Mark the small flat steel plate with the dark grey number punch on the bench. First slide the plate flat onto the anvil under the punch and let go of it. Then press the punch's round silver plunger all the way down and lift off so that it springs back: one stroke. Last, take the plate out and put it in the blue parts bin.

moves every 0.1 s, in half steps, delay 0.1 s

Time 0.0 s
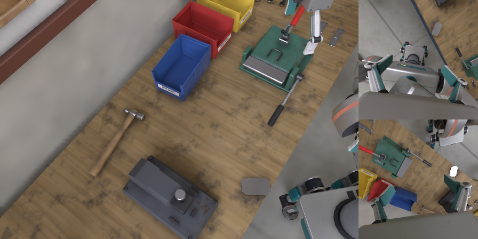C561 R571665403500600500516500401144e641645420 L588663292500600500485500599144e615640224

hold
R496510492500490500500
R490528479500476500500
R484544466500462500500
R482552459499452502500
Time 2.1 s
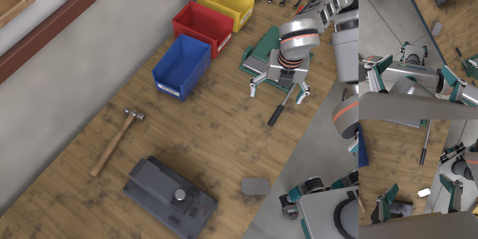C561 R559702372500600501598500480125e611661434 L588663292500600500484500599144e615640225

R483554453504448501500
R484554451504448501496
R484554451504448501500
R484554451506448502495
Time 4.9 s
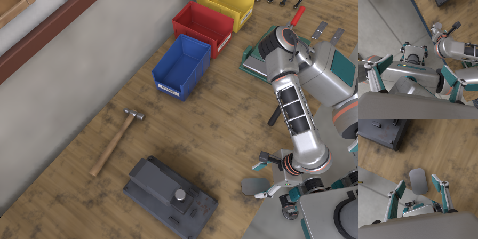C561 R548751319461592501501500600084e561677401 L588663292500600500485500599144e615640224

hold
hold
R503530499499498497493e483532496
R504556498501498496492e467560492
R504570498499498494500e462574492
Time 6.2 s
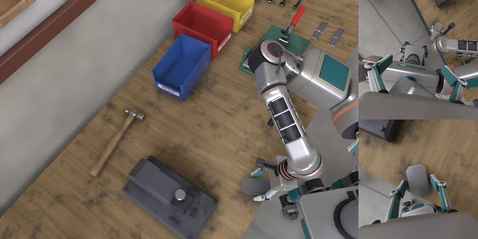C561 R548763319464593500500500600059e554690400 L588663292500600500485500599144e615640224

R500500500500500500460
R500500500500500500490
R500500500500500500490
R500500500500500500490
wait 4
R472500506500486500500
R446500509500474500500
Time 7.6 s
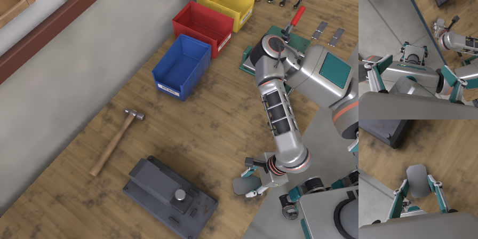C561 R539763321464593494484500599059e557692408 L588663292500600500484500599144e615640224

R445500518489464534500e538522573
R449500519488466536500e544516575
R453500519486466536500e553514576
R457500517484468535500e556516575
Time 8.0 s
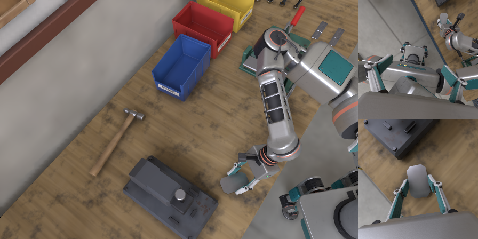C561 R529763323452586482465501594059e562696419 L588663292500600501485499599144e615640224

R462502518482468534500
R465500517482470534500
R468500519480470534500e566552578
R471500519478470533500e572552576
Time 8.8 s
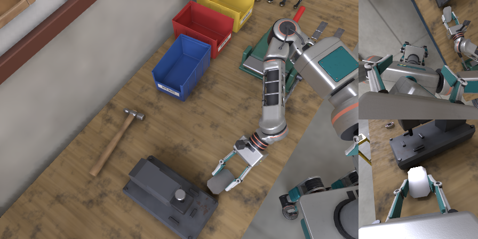C561 R519763326439564454440500580059e577705439 L587663291500600501484499599144e615640224

hold
R504494505
hold
R504498505
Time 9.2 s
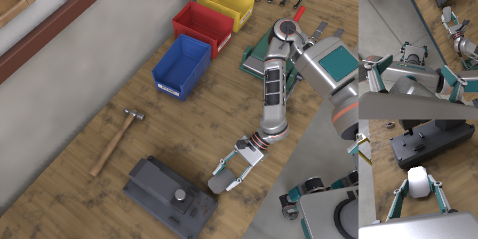C561 R520763326439564454439500580059e577705438 L588663292500600501485499599144e615640225

Re501486496
Re501468491
R502498504500500500500e502448487
L503502507
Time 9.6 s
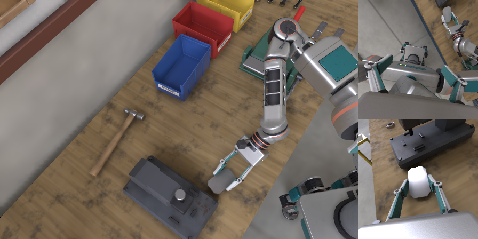C561 R520762326439564453439500579059e577704438 L588662292500600501484499599144e616639225

hold
hold
R500498507
L504498508
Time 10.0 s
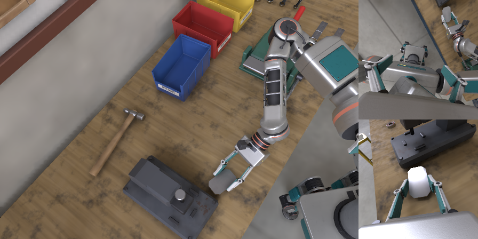C561 R520763326439564453439500579059e576704438 L588663291500600501484499599144e615640225

R498486506500506500500
R498462503501518498500
R493430500502522497500
R483404493503516495500
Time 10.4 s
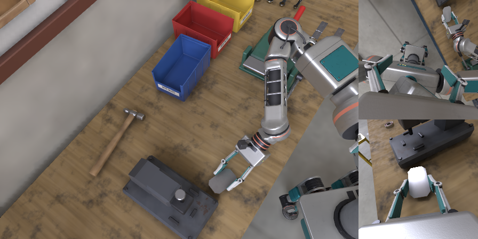C561 R520762326438565456442500581059e575703437 L589663292500600501484499599144e615640225

R471400490506500494500
R457416493507480493500e511470498
R443446498507466493500e510492507
R436474503504460493500
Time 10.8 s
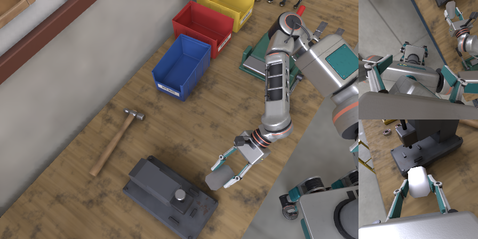C561 R517748325440569460444499583059e575693433 L589662292500600501484499599144e615640225

R436486503503458495500
R443488503502460497500
R452492504504466498500
R463498502501476498500
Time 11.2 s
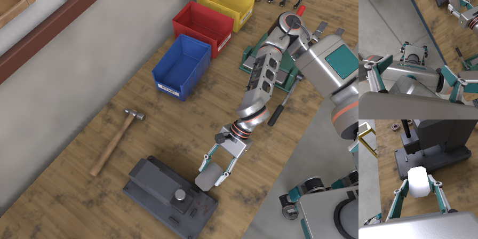C561 R507746325453573450427500568059e575695434 L589662292500600500484500599144e615640225

R476498501500484500500
hold
hold
hold
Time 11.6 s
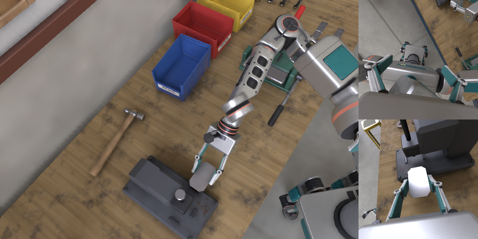C561 R502746326460574446420500559059e573696433 L588662292500600500484500599144e615640225

hold
R500498500
hold
R496500492503500499500
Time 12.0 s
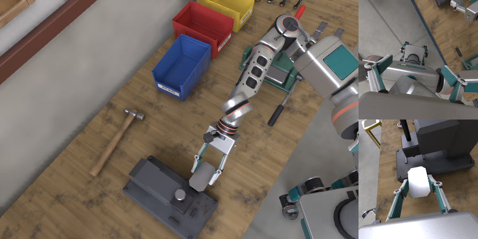C561 R502746326460574445419500559059e573696433 L588663292500600500485500599144e615640225

R483506475507498497500
R473514458508498496500
R464518450508498496500
R463518447507500497500
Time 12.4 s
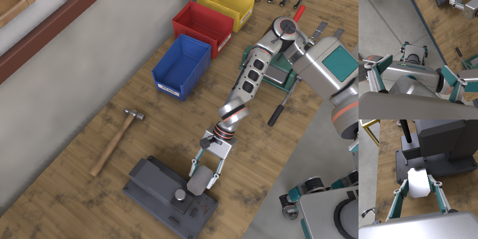C561 R499747322462576448419500558059e570694428 L588663292500600500485500599144e615640225

R462514448
R463512447500500500500e461504447
R465510448495500504500
R469508456491500506500
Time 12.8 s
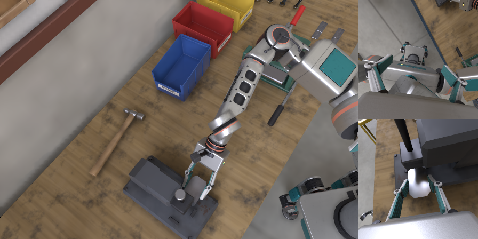C561 R492750312463578449419500558059e561693417 L588662292500600500485500599144e615640225

R478506471
R488504485494500506515
R496502492496500502509
hold
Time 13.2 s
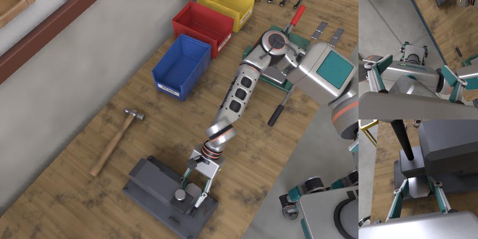C561 R489751308461575446419500558059e559694415 L588662292500600500484500599144e615640225

hold
hold
hold
R504500505495500504500
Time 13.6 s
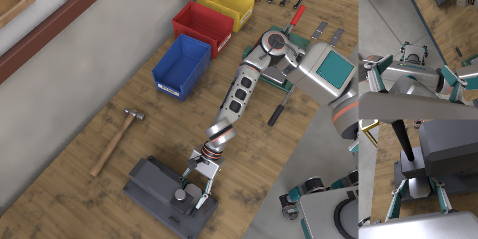C561 R489751308461574446419500558068e559695415 L588663292500600500485500599144e615640225

R508498513486500510500
R513498521477500516500
R517498525471500522500e540534570
R518496524471500522500e542528567
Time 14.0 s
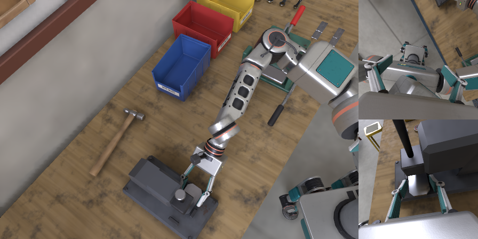C561 R490752310457568441419500559068e561697419 L588663292500600501484499599144e615640225

R516496516477500516500
R512496511
R505498503492498504500
hold
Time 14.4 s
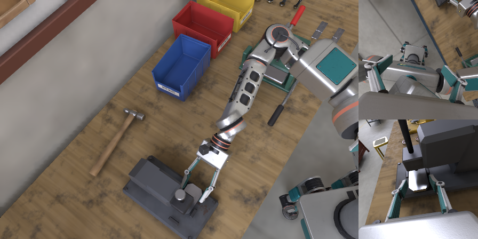C561 R492751313451557433419499559068e567701428 L588663292500600500485500599144e615640225

hold
R502500501500500500460
R500500500500500500460
R500500500500500500460
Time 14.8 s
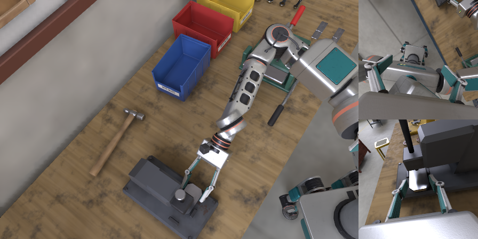C561 R493751313451556433419499558060e567702428 L588662292500600500485500599144e615640225

R500500500500500500490
R496500495500500500490
R490502486500500500490
R482502476
R479502470497500501500e479486470
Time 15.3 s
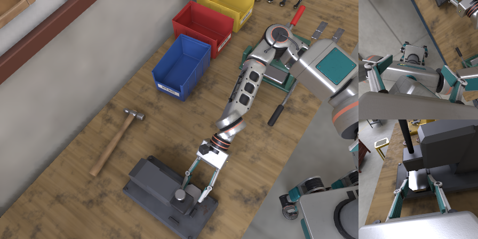C561 R492751312451556433419499558059e567701428 L589662292500600500484500599144e615640225

R479502470e481480468
R482502476497500501500
R488504482495500504500
R493510493489502509500
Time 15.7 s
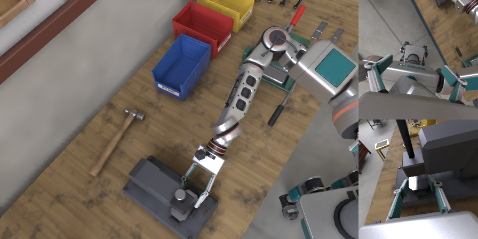C561 R489751307451555432419500558059e564699423 L589662292500600500485500599144e615640225

R500512500486500510500e503534517
R503508502488500507500e504528515
Re505510511
hold
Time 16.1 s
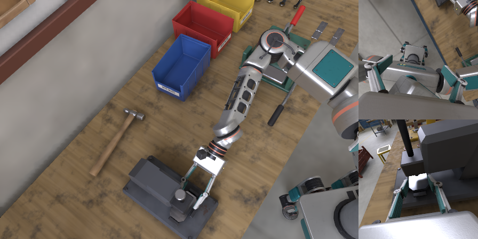C561 R488753307448548429419499558059e563704425 L588663292500600500484500599144e615640225

hold
hold
hold
R500500500499500502514
R500500500500500500512
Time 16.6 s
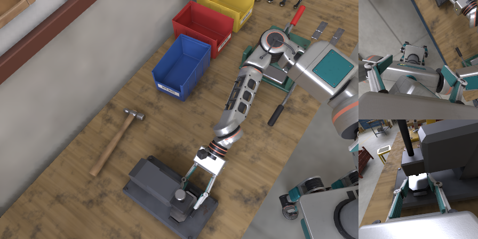C561 R488753307448548429419499559059e564704425 L588662292500600500484500599144e615640225

hold
hold
hold
hold
R510498514502500497500
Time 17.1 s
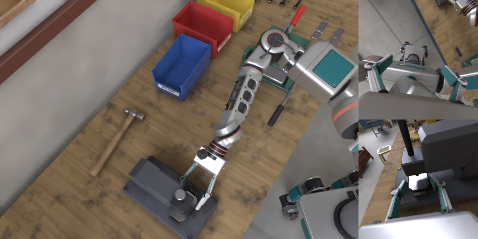C561 R488753307448548429419499559071e564704425 L588662292500600500485500599144e615640225

R531490544510500492500
R543468562514500490484
R539432553514500490500
R527402532513500492460
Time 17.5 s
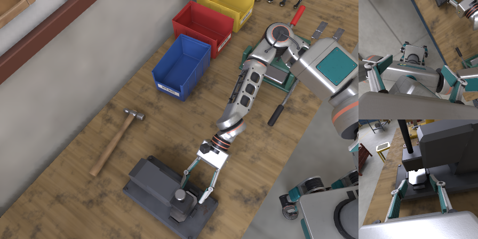C561 R492750313450552431419500559064e567700428 L588662292500600500484500599144e615640225

R512382511510500492470
R503374499509498494460e517444489
R498370492506498494500e511446481
R493370486506498494500e501448469
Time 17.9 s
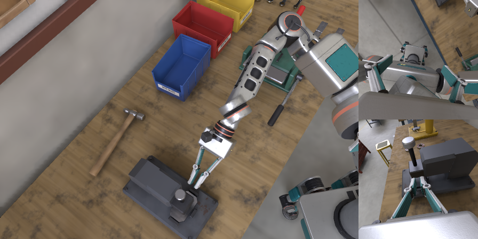C561 R494733316452558434419499559000e573689429 L588662292500600500484500599144e615640225

R487372477506500494500e493446457
R477378466506500494500
R466388451508500496500
R457420438
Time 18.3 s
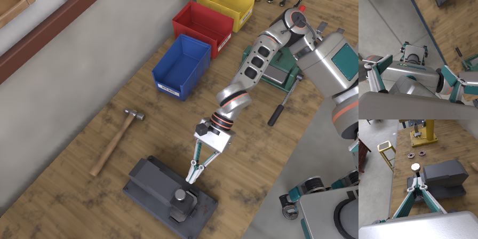C561 R491711311454562436419500558000e571679420 L589662293500600500484500599144e615640225

R451464429505500496500
R457504438504500498500
R471530461
R486538481
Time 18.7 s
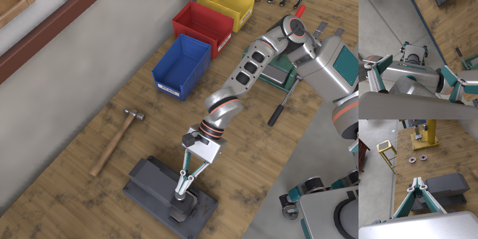C561 R484708301456565438419500558000e565675408 L588663292500600500485500599144e615640225

R496538495
R499534497
R500530500e494514506
R498526499e495512504
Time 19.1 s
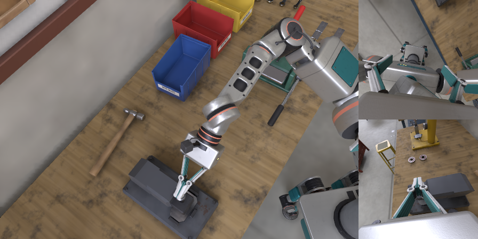C561 R484711301455564438419499558000e565676408 L589662293500600500484500599144e615640225

R498522499e494510501
Re494508498
hold
hold
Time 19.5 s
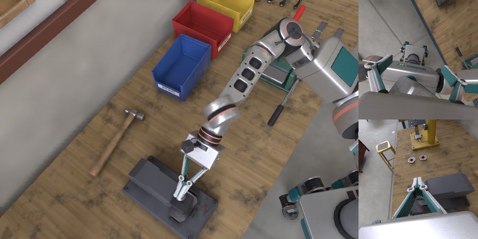C561 R484712301454563437419499558000e564677409 L589663292500600500485500599144e615640225

hold
R498496499
R502474504502500497514
R522468532501500498505
R544476563496500502540
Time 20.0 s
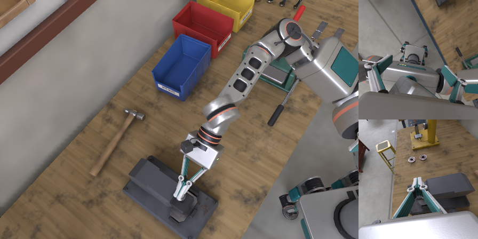C561 R484711301455564438419500558000e564677409 L588663292500600500485500599144e615640225

R558520579495500504540e551524596
R556566575492500504540e546546600
R543612555492500504540e528562581
R528634538492500504540e516568566
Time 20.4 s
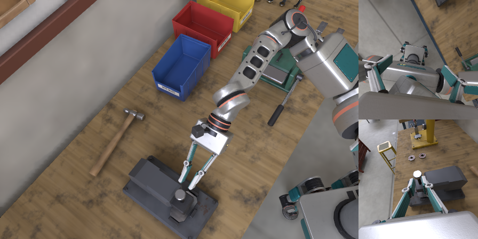C561 R491711311453561436419499559034e571679420 L589662293500600500484500599144e615640225

R519642525492500504532
R513642513492500504500
R504642501493498503500
R494636487492498504500e472558498
